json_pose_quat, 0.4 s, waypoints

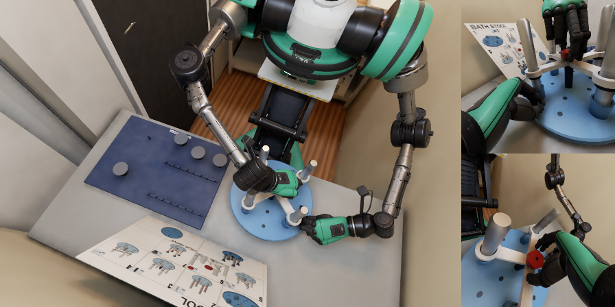R 442 85 131, -1 3 -100, -60 80 3, 59, tips 14 10 125, 24 83 126, 6 84 126, -10 41 66, -21 39 60. L 473 202 38, -13 -55 -83, -74 61 -29, 0, tips 16 -45 123, 23 -51 125, 6 -48 123, -10 -43 56, -22 -42 51. Base. Camera 715 36 804, -42 -17 -89, -43 90 2
{"right": {"position": [0.442, 0.085, 0.131], "rotation": [0.001, -0.317, 0.948, 0.016], "gripper": 0.059, "thumb": [0.014, 0.010, 0.125], "index": [0.024, 0.083, 0.126], "middle": [0.006, 0.084, 0.126], "ring": [-0.010, 0.041, 0.066], "little": [-0.021, 0.039, 0.060]}, "left": {"position": [0.473, 0.202, 0.038], "rotation": [0.172, 0.371, -0.881, 0.237], "gripper": 0.000, "thumb": [0.016, -0.045, 0.123], "index": [0.023, -0.051, 0.125], "middle": [0.006, -0.048, 0.123], "ring": [-0.010, -0.043, 0.056], "little": [-0.022, -0.042, 0.051]}, "base": [0.000, 0.000, 0.000]}

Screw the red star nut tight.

{"right": {"position": [0.442, 0.086, 0.132], "rotation": [0.005, -0.617, 0.787, 0.015], "thumb": [0.015, 0.011, 0.125], "index": [0.024, 0.084, 0.126]}, "left": {"position": [0.471, 0.203, 0.032], "rotation": [0.176, 0.373, -0.881, 0.234], "thumb": [0.018, -0.060, 0.116], "index": [0.021, -0.042, 0.121], "middle": [0.005, -0.042, 0.121], "ring": [-0.010, -0.042, 0.056], "little": [-0.021, -0.041, 0.051]}}
